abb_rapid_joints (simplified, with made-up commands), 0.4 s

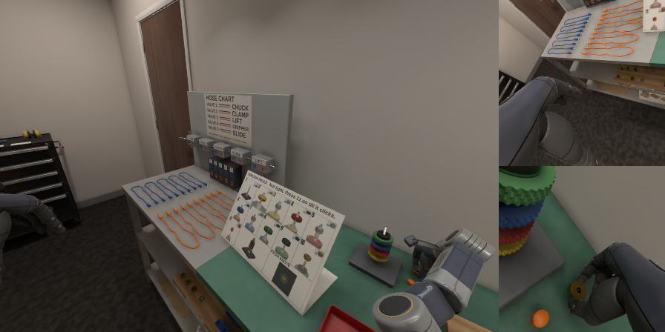R joints 27 67 52 43 -26 -65 -37, 576 -619 18, 0 0 -100, 90 -44 0, 12, tips 15 28 124, 16 66 125, 6 44 67, -10 40 60, -21 39 54. L joints 64 89 -32 100 76 -115 24, 429 341 332, 0 0 -100, -100 0 0, 96, tips 15 12 123, 21 -106 124, 4 -106 125, -13 -107 122, -28 -104 102. Torso joints 544. Base. Camera 126 -9 594, 93 -9 -37, -9 -100 0
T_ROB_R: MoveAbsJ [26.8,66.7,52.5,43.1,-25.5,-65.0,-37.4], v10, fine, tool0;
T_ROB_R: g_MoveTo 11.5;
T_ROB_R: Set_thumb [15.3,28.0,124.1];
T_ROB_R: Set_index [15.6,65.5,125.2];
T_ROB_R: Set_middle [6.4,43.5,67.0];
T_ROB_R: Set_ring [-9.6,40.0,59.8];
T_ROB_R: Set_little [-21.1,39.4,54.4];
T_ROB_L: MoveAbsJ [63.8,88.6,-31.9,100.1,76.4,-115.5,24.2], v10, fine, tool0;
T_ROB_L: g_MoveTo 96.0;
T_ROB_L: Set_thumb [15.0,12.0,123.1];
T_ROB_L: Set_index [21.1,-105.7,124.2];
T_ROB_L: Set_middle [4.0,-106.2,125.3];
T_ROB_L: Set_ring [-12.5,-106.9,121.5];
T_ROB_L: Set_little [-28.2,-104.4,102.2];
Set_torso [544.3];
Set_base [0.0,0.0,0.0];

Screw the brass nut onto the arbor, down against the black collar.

T_ROB_R: MoveAbsJ [26.5,69.5,51.1,45.1,-26.4,-69.4,-36.5], v100, fine, tool0;
T_ROB_R: g_MoveTo 0.0;
T_ROB_R: Set_thumb [16.5,40.3,120.5];
T_ROB_R: Set_index [17.5,53.1,121.9];
T_ROB_R: Set_middle [6.4,43.5,64.4];
T_ROB_R: Set_ring [-10.1,41.3,57.0];
T_ROB_R: Set_little [-21.1,40.4,52.6];
